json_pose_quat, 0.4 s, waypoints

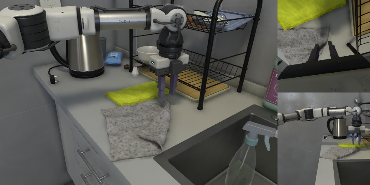R 766 -363 62, 0 0 -100, 59 -81 0, 31. Camera 125 -369 379, 88 13 -45, 15 -99 1
{"arm": {"position": [0.766, -0.363, 0.062], "rotation": [0.002, 0.950, 0.311, 0.000], "gripper": 0.031}}

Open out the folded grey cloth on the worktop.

{"arm": {"position": [0.732, -0.331, 0.096], "rotation": [0.000, 0.987, 0.161, 0.002], "gripper": 0.091}}
